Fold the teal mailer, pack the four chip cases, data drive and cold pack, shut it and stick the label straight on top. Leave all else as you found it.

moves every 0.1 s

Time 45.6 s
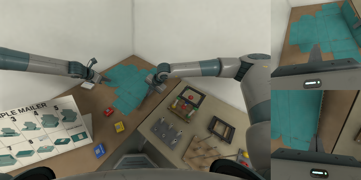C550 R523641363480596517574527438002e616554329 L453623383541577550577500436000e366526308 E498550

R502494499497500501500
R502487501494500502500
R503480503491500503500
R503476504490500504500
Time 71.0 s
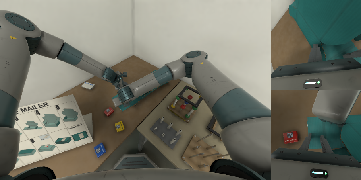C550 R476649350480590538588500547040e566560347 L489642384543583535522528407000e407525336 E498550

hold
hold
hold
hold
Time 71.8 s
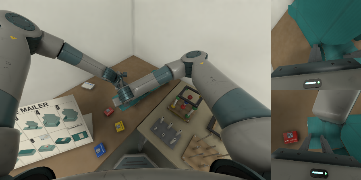C550 R476649350480590538588500547040e566560347 L489643384543583535522528407000e407525336 E498550

hold
hold
hold
hold
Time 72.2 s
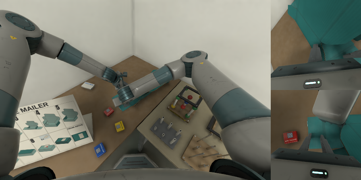C550 R476649350480590538588500547040e566560347 L489643384543583535522528407000e407525336 E498550

hold
hold
L504514497
L503510498
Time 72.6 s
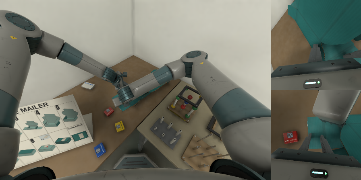C550 R476649350480590538588500547040e566560347 L489643384543583535522528407000e407525336 E498550

R498511503 L502505498
R498504503 L502505498498500500500
R499496502501501501503 L502505497
R501489498500506505500
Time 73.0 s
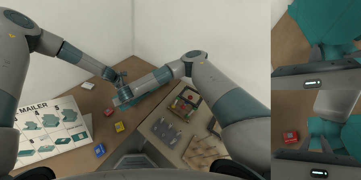C550 R475648349480590538588500547043e566559345 L489642383543583534522527406000e408523335 E498550

R505483493500512509500
R509479487499517512500
R511479486498519514505
R510480487497520514500
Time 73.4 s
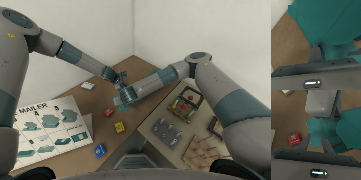C550 R477643346477589540594509534048e572562344 L489642382543583534522527406000e408523334 E498550

R509481489497520514500
R509481489497520514500
R509483489497519514505
R510483490496519514500
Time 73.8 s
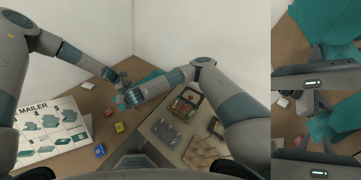C550 R481635342471585543596528508053e578567342 L489642382543583534522527406000e407523334 E498550

R511484491496519514503
R511484493496519515500
R511484494496518515500
R511484495495518515500
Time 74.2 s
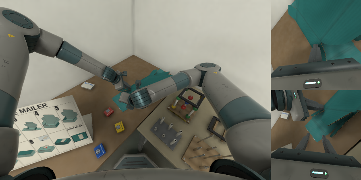C550 R484631340467583546590542488056e585572340 L489642382543583534522527406000e407523334 E498550

R511484496495518515505
R511485496495518515500
R511486497495518515500
R511486498494517515500
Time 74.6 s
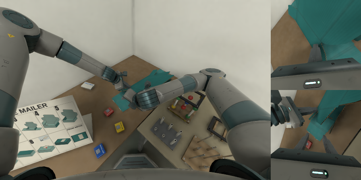C550 R488625338463579549574557464061e591578336 L489642382543583534522527406000e407523334 E498550

R511487498494517516505e521513488
R512487499494517516500
R511488499494516515500
R508491500496511511500
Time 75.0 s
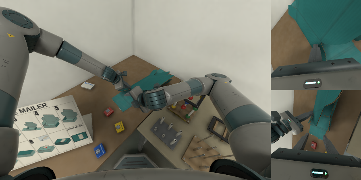C550 R492620338458575551554565447066e598582332 L489642382543583534522527406000e407523334 E498550

R504496500498506506500
hold
hold
hold
hold
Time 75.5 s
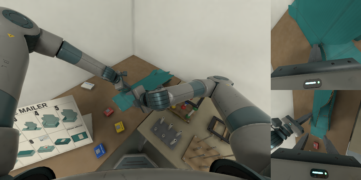C550 R492619338457574551547567443066e600584331 L489642382543583534522527406000e407523334 E498550

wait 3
R512500509
R524500520
R536501532
R542501537
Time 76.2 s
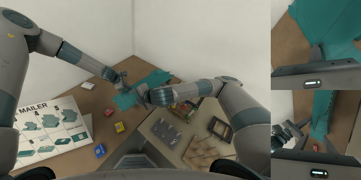C550 R499619344457574552547567443066e609581327 L489642382543583534522527406000e407523334 E498550

R545501540
R547501542
R547500543501500501500e549477469
R547500543
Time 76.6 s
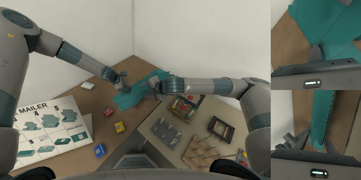C550 R514620358457574551547567443066e627574317 L489642382543583534522527406000e407523334 E498550

R547501542
R544500541501500501472
R532496535
R518492529502500501463
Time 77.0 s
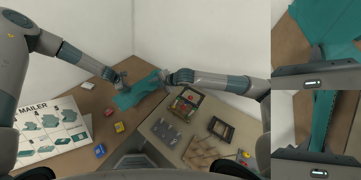C550 R529620372456573552547568444038e638568309 L489642382543583534522527406000e407523334 E498550

R507490521
R503490517
R501492510
hold
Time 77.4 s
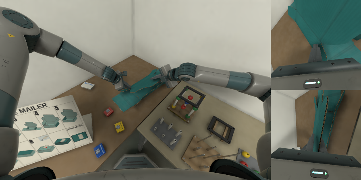C550 R531617379456572553546569444015e638566309 L489642382543583534522527406000e407523334 E498550

hold
R500500500500500500485
hold
hold
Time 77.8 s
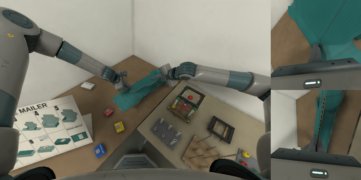C550 R531616379455572553546570445002e638566309 L489642382543583534522527406000e407523334 E498550

hold
hold
hold
R499500499 L500503499499498500500
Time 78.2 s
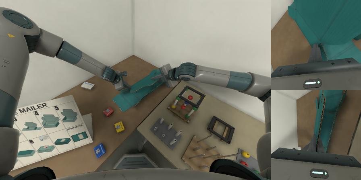C550 R531616379455571554546570446002e639566309 L489642382543583534522527406000e407523334 E498550

R498498500 L500500500498496498500
R496495503497501498500 L499498501497494497500
R493491507495501497500 L498496502497494497500
R489486512492501494500 L497495503498494497500
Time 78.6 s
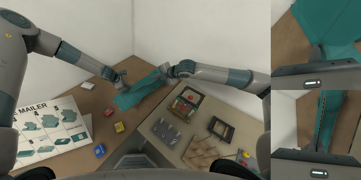C550 R529614380456574552548568444002e637565310 L488640383543583535529523407000e406523333 E498550

R484482517489501491500 L495494504498494497500
R481480520486501489500e457467544 L493494504498493496500
R479480522484501487500 L491493505498493496500
R479481523484501487500 L486493506499493496500
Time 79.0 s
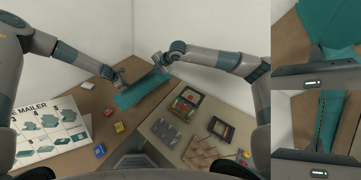C550 R524607388467586540555551434002e625554323 L486638385544582536537520409000e403523332 E498550

R480483523483500487500 L480492506499494496500
R481485522483500487500 L472499502498494496500
R483487521483499487500 L467507496498494497500
R484489520484499487500 L474511491498494497500
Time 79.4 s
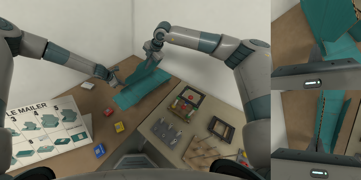C550 R518602396481596522562529427002e606544336 L477638385545581538544517412000e395524329 E498550

R485491519484498487500 L483508488498494497500
R487494517485498487500 L492505488498494497500
R490496514486498488500 L496503487499494497500e477524491
R493498511488499489500 L497503487499493497500
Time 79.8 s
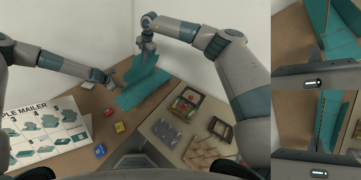C550 R513600402496600505567507426002e584539343 L474641381545580540551513415000e386532325 E498550

R495500509489499491500 L497502487499493496500e478528489
R496502506492499494500 L500502488498493496500
R498504503494499497500 L503501489498494497500
R500506500497500499500 L504499493499496498500
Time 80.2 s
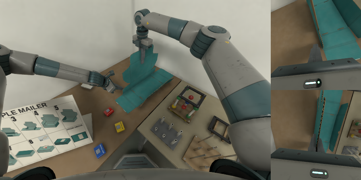C550 R512599404504600498568496427002e571537345 L474641378545579541558509419000e380539322 E498550

R502508498
hold
R502509498
L501500500
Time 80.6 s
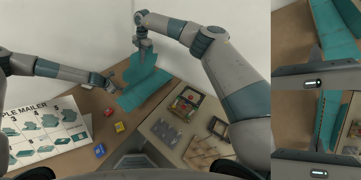C550 R511599405503600498568496427002e569537345 L474641378545579542559509420000e378540322 E498550

hold
hold
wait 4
L502500500
hold
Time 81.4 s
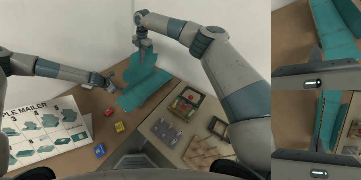C550 R511599405504600498568496427002e569537345 L474641378545579542559509420000e379540322 E498550

hold
L501499500
hold
R501508499 L504498500
R499508501 L510495501
R498507502 L514494498500499501500
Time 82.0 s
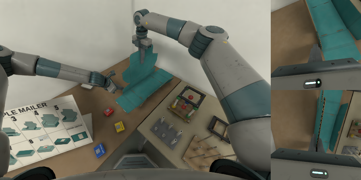C550 R511599405504600497568495427002e569537346 L476640378545579542559509420000e380540323 E498550

R497507503 L515496494499497503500
L514498488498495505500
R500507501 L514499485498493507500
L518498484498493507500
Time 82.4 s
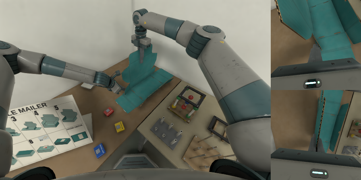C550 R510599406504600497568495427002e566537345 L481639374538582543563511423000e384540325 E498550

L522498485498492508500
L527498488498492508500
L530499493498492509500
L531499499497492509500
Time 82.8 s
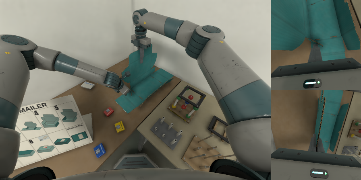C550 R510599406504600497568495427002e566537346 L489639371525586544569516429000e396539332 E498550

L531500504497492509500
L529499508498492508500
L526499511500492509500
L521499514502492509500
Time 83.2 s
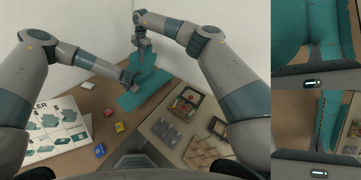C550 R510599406504600497568495427002e565537346 L497639373514589544573520435000e414537338 E498550

L516499516502492509500
L512499517502493509500
L509499517502493508500
L507500517502494508500
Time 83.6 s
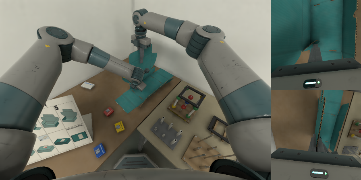C550 R510599406504600497568495427002e565537346 L502639380499589546576531443000e429536341 E498550

L505500516502495507500
L503500513501496505500
hold
hold
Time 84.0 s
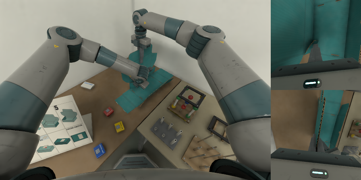C550 R510599406504600497568495427002e565537346 L503639384492588547577535447000e436537341 E498550

R501507499
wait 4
L499500500
hold
hold
L499500504500499502500
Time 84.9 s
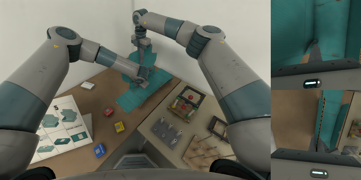C550 R510599406504600497568495427002e566537346 L503639384492588547577535447000e436537341 E498550

L499500508501498503500
L500500508501498503500
hold
L500499501
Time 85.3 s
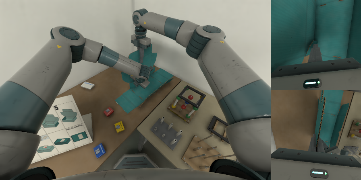C550 R510599406504600497568495427002e565537346 L503639386489587548577538448000e438537341 E498550

hold
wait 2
L498500506500498502500
L497500510500497503500
L498500510
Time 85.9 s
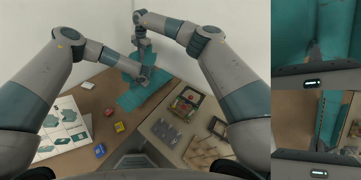C550 R510599406504600497568495427002e566537346 L502639388487587547577539450000e440537341 E498550

L499499505501499502500
L500499501
hold
L500500500500500500500
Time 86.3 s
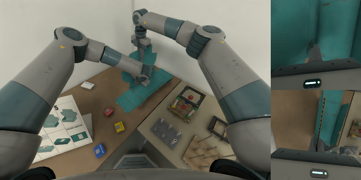C550 R510599406504600497568495427002e566537345 L502639389485587548577541451000e441537341 E498550

hold
hold
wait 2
L502499490499503497500
L502498480499505493500
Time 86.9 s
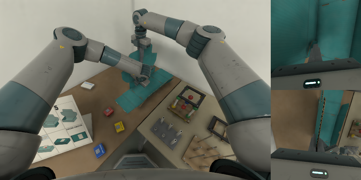C550 R510599406504600497568495427002e565537345 L502639387487587547577539449000e440537341 E498550

L499498471497509490500
L493498469495510489500
L487498470492511490500
L481499472491511491500
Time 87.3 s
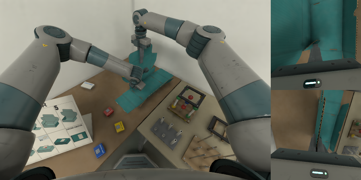C550 R510599406504600497568495427002e566537346 L501639379501590544575529440000e427536340 E498550

L475499475491510494500
L470499476491508497500
L472499464490504503500
L478499449489501508500
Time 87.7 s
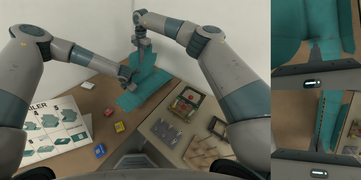C550 R510599406504600497568495427002e566537345 L492638370509594534570518431000e412534337 E498550

L492499437489499512500
L504499433489498513500e537488507
L518501435492499510500
L528502439
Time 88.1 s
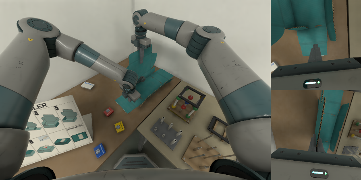C550 R510600406504600497568495427002e566537346 L491638349497597523568519429000e420530339 E498550

L536504446498500503500
L540504455
L542503469
L541504483
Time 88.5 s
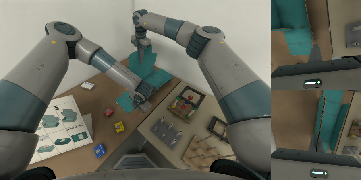C550 R510600406504600497568495427002e566537346 L504640332494598521568520429000e438533341 E498550

L537506506
L531508522
L519507523
hold
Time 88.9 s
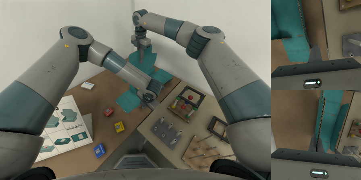C550 R510600406504600497568495427002e565537346 L515643337494598521568519429000e447536341 E498550

hold
hold
hold
L494498505500500500523
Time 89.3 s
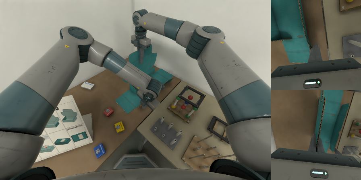C550 R510600406504600497568495427002e565537346 L515643338494598521568519429000e447537341 E498550

L488496510500500500539
L486495513
L487496512499499501518
L492498512498499502500
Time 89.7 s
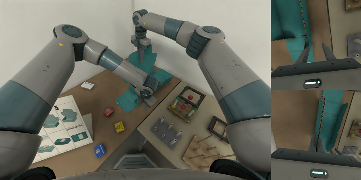C550 R510600406504600497568495427002e566537346 L512641341494598521568519429057e443535341 E498550

L495498514498499502516
L500498517498500502500
L504497519498500502510
L510497521498500502500
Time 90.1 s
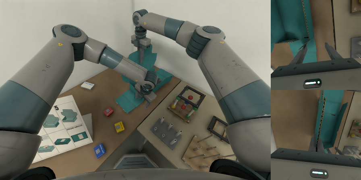C550 R510600406504600497568496427002e566537346 L511641347491598517568519429082e442535341 E498550

L515497522499500502500
L519497521499500502500
L520497520e521502499
L520498518
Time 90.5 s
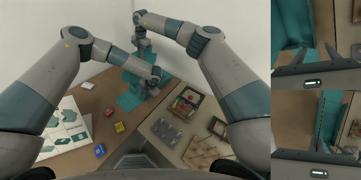C550 R510600406504600497568495427002e566537346 L517640354489598515567519428082e448536341 E498550

L520499517501500500476
L519500518
L518501518501500499464
L517502518
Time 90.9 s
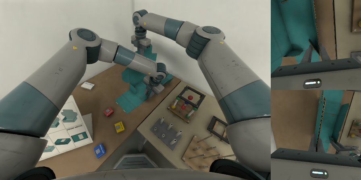C550 R510600406504600497568496427002e566537346 L523640361489598516568519429032e454538340 E498550

L515503515
L510502510
hold
hold
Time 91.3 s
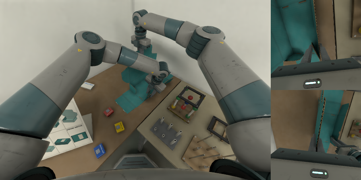C550 R510600406504600497568496427002e565537346 L527641364489598516567519429032e458540340 E498550

L500499501500500500490
L500499500500500500490
L500499500500500500490
L500500500500500500493
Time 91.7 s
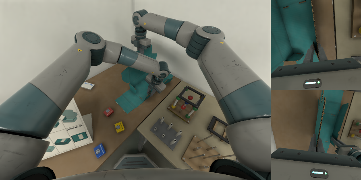C550 R510600406504600497568496427002e566537346 L527641364489598516567519429015e458540340 E498550

hold
hold
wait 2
L495499495500500500536
L490498490500500500540
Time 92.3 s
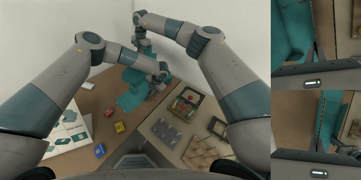C550 R510600406504600497568496427002e565537346 L527641364489598516567519429020e458540340 E498550

L484496483500500500540
L481496479500500500533
L478497478
L477499478500500500496
